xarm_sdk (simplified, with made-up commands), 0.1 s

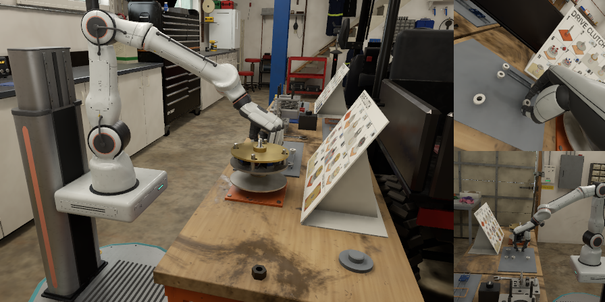R 585 123 26, 3 0 -100, 100 -1 3, 5, tips 22 47 176, 23 86 178, 9 62 96, -14 58 85, -29 57 77. Base. Camera 718 -954 419, -23 91 -33, 97 25 1
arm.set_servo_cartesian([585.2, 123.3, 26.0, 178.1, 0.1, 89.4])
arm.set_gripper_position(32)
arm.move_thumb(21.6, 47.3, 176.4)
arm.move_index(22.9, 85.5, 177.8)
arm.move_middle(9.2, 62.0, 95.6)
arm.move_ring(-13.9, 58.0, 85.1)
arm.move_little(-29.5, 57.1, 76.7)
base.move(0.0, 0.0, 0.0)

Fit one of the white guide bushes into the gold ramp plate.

arm.set_servo_cartesian([584.0, 119.4, 51.8, 178.0, 0.0, 89.3])
arm.set_gripper_position(0)
arm.move_thumb(22.5, 57.7, 173.7)
arm.move_index(23.2, 77.1, 175.3)
arm.move_middle(9.2, 61.9, 91.6)
arm.move_ring(-13.9, 59.0, 81.1)
arm.move_little(-29.4, 58.0, 73.7)
